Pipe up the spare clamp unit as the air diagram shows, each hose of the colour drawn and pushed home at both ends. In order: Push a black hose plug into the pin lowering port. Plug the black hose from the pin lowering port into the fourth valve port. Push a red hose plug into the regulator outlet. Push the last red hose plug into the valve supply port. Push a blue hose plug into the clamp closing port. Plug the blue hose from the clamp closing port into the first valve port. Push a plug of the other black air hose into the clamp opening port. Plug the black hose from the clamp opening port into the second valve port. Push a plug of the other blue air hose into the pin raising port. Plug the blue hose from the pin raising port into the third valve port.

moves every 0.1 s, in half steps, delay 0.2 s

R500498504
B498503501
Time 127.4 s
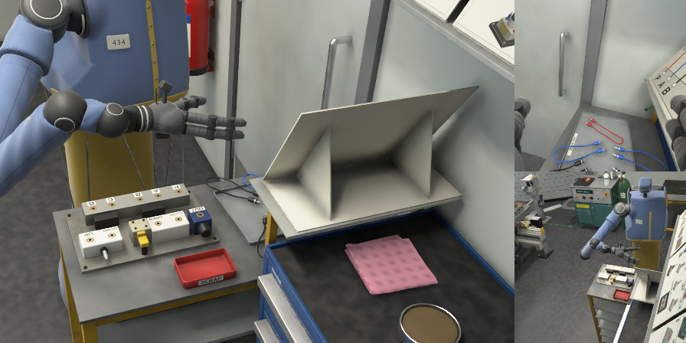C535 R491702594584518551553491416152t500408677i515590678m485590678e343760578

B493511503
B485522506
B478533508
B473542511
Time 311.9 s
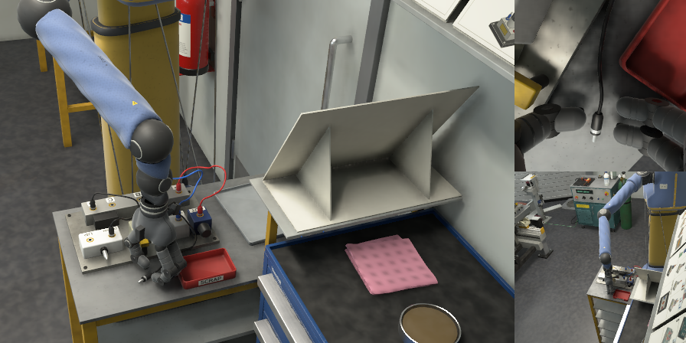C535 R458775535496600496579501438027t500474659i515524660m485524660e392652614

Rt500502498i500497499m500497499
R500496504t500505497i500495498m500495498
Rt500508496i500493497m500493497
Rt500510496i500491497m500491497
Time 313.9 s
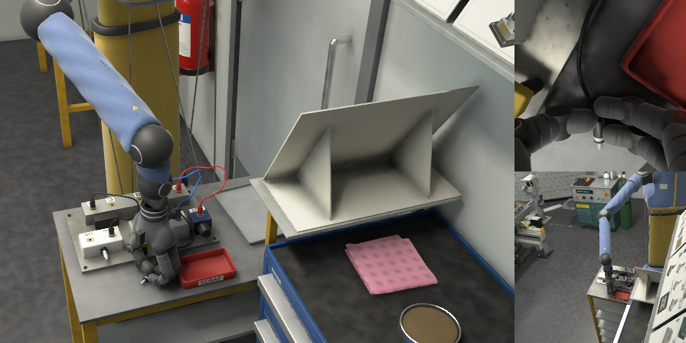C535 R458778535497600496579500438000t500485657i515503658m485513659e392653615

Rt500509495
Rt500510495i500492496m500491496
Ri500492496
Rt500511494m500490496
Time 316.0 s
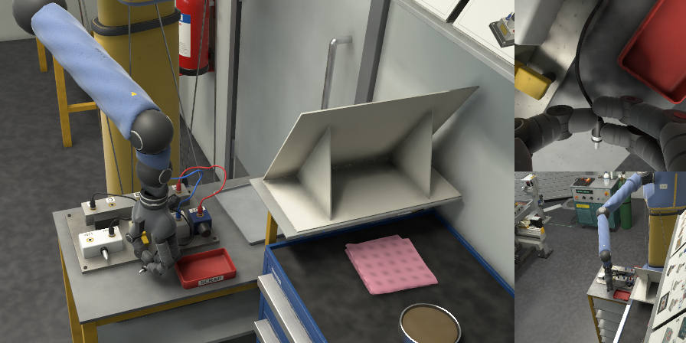C535 R458769536497600496579500438000t500486659i515502659m485512660e389648613

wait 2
R500480506t500514491i500490494m500489494
R498460508498500498500t500517489i500488493m500487493
R496430510494500492500
R495412514487500487500i500488492m500486493
R495410514481502477500t500517489
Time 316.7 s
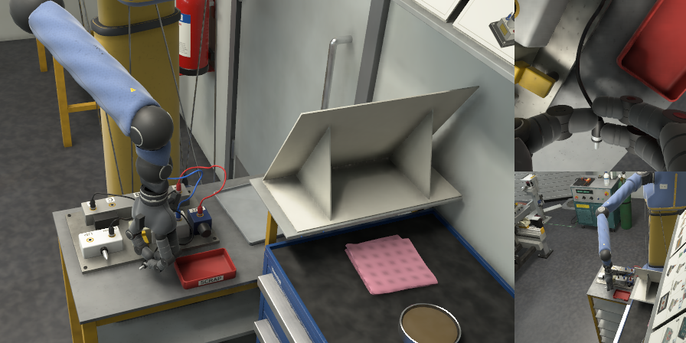C535 R458766536497600496579500438000t500486659i515502659m485511660e387647613

R495422514477506469500
R495432514474508465500
R495438514474512461500m500486492e362514544
R495442512476516455500
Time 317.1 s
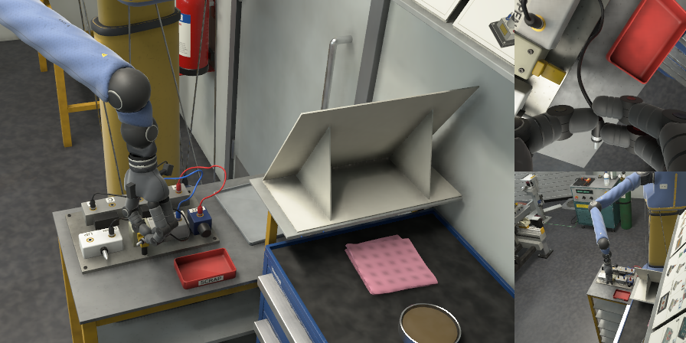C535 R457749538511598482576480438000t500486659i515502659m485511660e361641616

R493444514476522451500
R493442520478526443500
R491444528481528437500
R487448535485528433500
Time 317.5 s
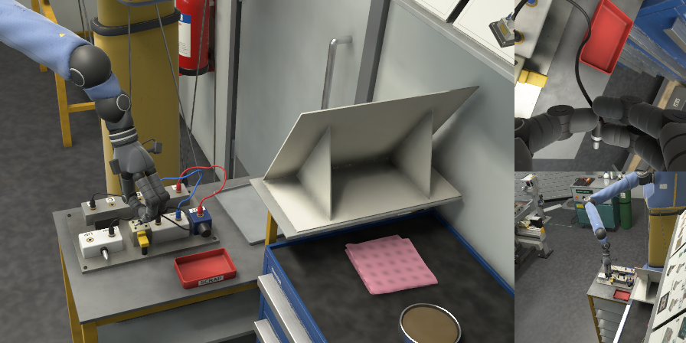C535 R457737540535586462558449436000t500486659i515502659m485511660e333643626

R488454539487524434500
R486464541489520434500
R488472545491516434500
R486478551493516434500
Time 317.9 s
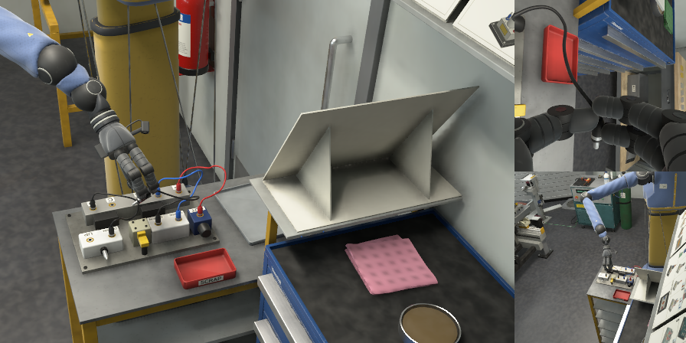C535 R455726546557560445517425436000t500486659i515502659m485511660e311642639

R483484559499514430500e477528527
R479492569507512428500e487534521
R476498583519512429500
R474506591531512435500
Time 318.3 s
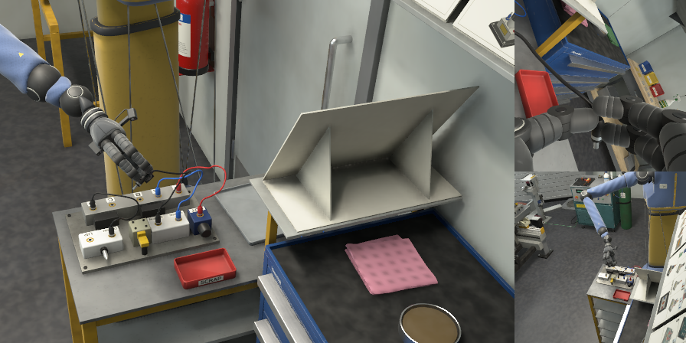C535 R453721555571529436474426438000t500487659i515501659m485511660e301644647

R474518597543510440500
R476536593548508446500
R480560585544506454500
R483582571534506464500
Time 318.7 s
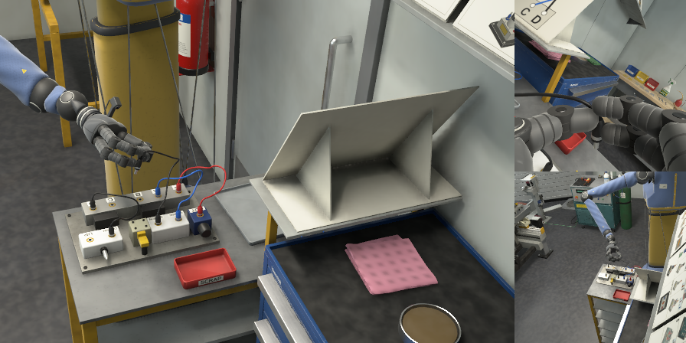C535 R448722573574510433441461429000t500487659i515501659m485511660e298649652

R486598553523504477500e520562505
R492598538511502487500
R495586524
R497568518
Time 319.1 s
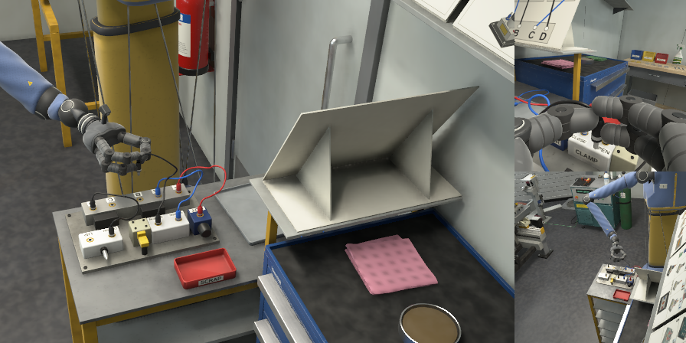C535 R444738588574509433433497426000t500486659i515501659m485511660e299659654

R499542512
R498522508
hold
hold
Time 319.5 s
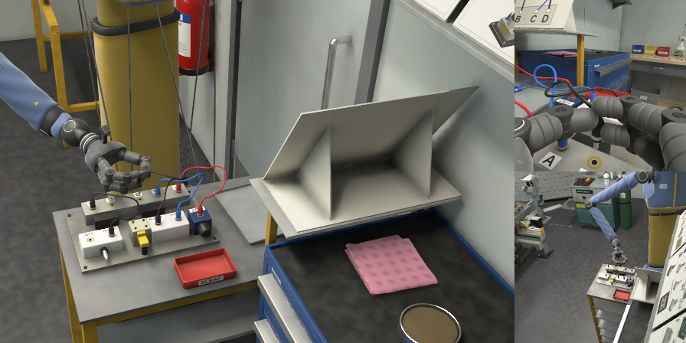C535 R443753591574508433433500426000t500486659i515501659m485511660e303669655

hold
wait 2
R502498502
hold
hold
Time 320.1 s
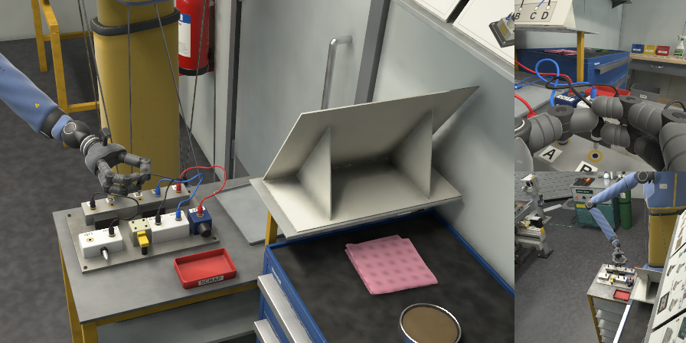C535 R443754592574508433433500426000t500486659i515501659m485511660e304670656

hold
R498500506498500502500
R496506508496500504500
R498510506496500502500
R502510502
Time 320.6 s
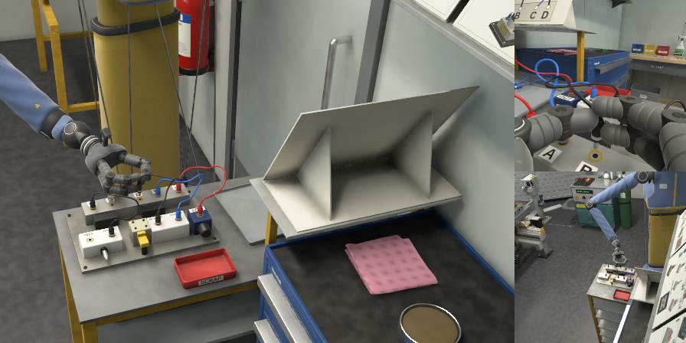C535 R443755592574508433433499426000t500486659i515501658m485511660e304670656

R506510500
R504508500
R502506502
R500502504
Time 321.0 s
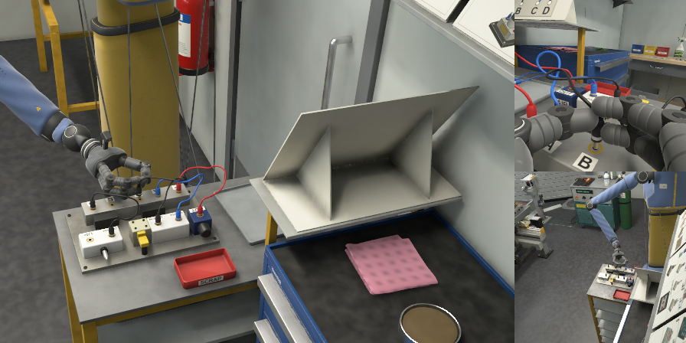C535 R443757592574508433433497426000t500486659i515501658m485511660e305672656

hold
hold
R500512504
R498520504
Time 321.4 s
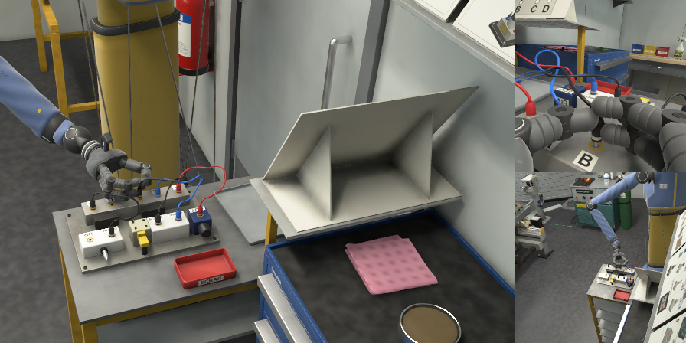C535 R444758592574508433433497426000t500486659i515501658m485511660e305673656

R498522506
R496520506e508508498
R498520504
R502510500
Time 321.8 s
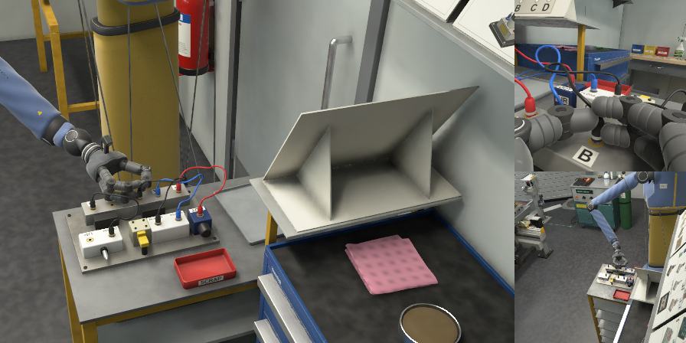C535 R444760592574507433433497426000t500486659i515501658m485511660e306675656

R500504502
R500498502
R500496502
hold
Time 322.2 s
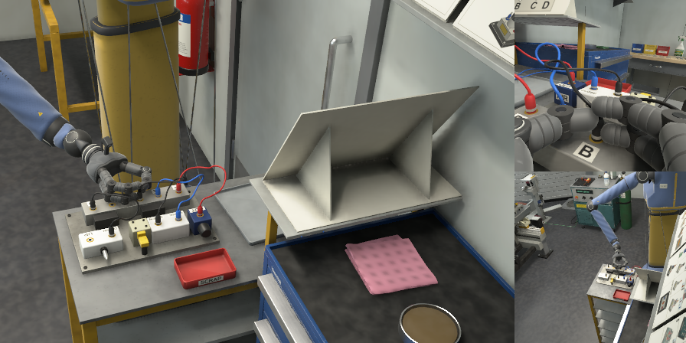C535 R444761592574508433433497426000t500486659i515501658m485511660e307675656

hold
Rt500515489i500492494m500488493
Rt500505495i500504499m500497497
Rt500493500i500518502m500508500
Rt500488502i500519502m500512501
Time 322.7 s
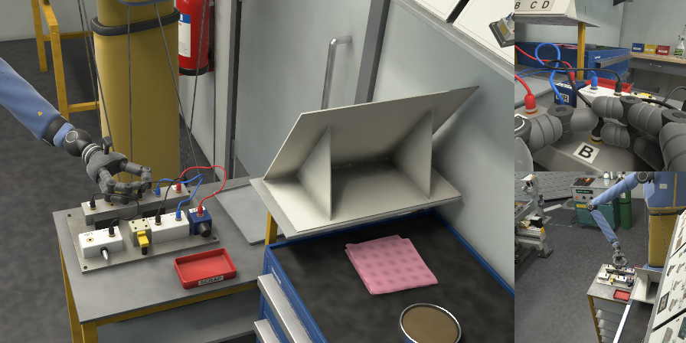C535 R444761592574508433433497426000t500486659i515501658m485511660e306674656

Rt500487502i500520502m500513501
Rt500493500i500510501m500507501
R500496504t500498499m500502500
Rt500501499
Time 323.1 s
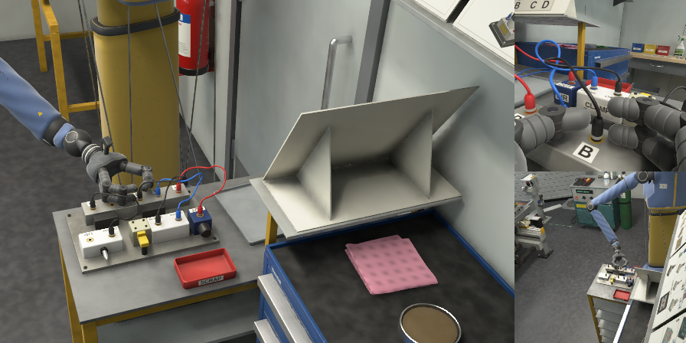C535 R444761592574508433433497426021t500476660i515519660m485522660e306675656

hold
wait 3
R496496506
R492492510
R485484517t500493500i500507500m500507500
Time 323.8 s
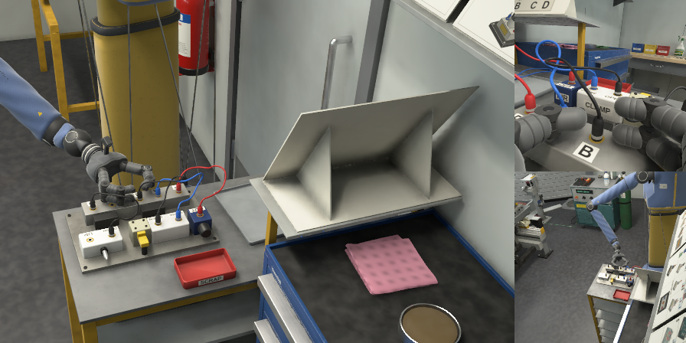C535 R444761592574508433433497426026t500475659i515523660m485524660e306675656

R481474521
R479462521
R483448519
R495440514498498500500
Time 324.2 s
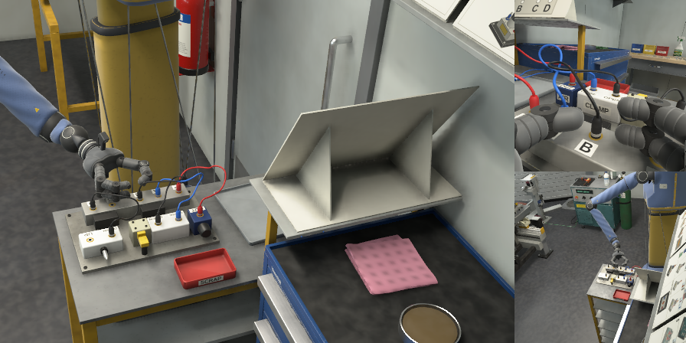C535 R441758594574508433433497426035t500470659i515528660m485528660e304672657

R510440508498496500500
R528430503496492502500
R542410500490486506500
R562400503485476513500e491432480
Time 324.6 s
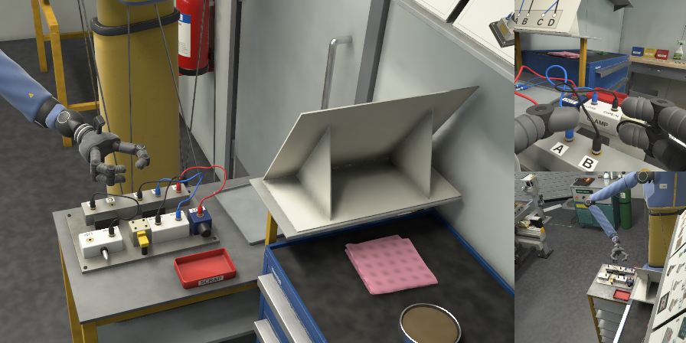C535 R439747597574508434434497425040t500468659i515530660m485531660e299663657

R578408505479466521500e491430480
R594424506477460533500
R602446508480460545500
R605462509480464551500
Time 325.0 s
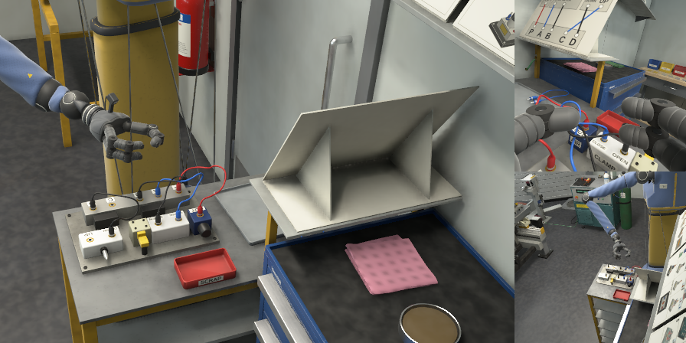C535 R452729597583509445446483417040t500468659i515530660m485531660e297652653

R601478512482468553500
R597488512486470553500
R597490510488468553500
R594492508490468550500e591502432
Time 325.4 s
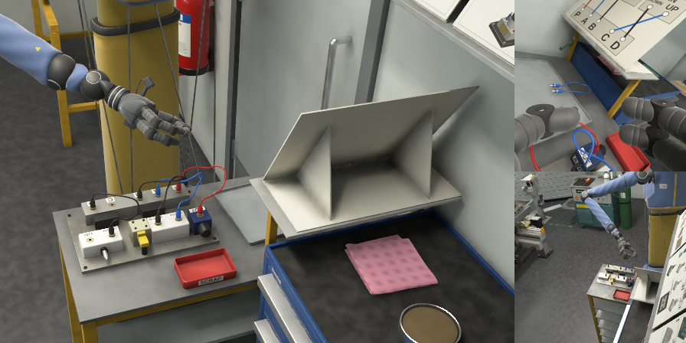C535 R473722599587531463478458412040t500468659i515530660m485531660e301646648

R592492508490466548500e611502425
R598492508490462548500
R600492508492460548500
R592494508494460546500
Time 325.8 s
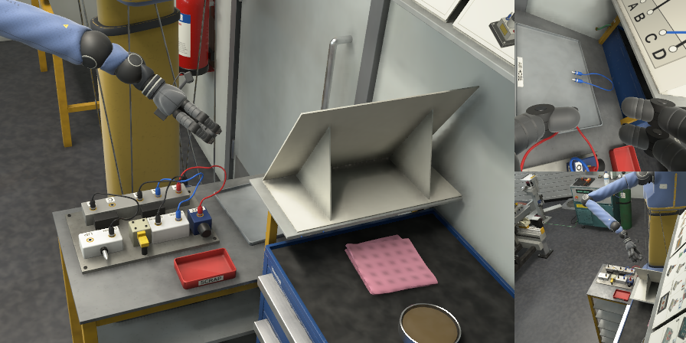C535 R493722600579557477513448415040t500468659i515530660m485531660e319648635

R587492510494462542500
R583494510494462540500e670468443
R576498509496462540500
R574500509494464538500
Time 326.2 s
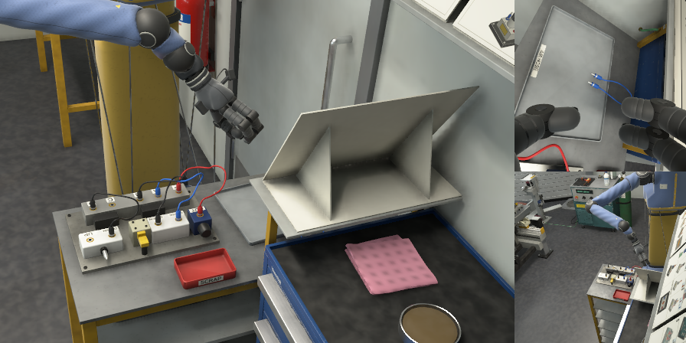C535 R512721601562578494552454428040t500468659i515530660m485531660e351647620

R573506511492466538500e677454474
R571516511490468536500e675438484
R570524509488468537500e678438498
R566534507485468535500e675458512
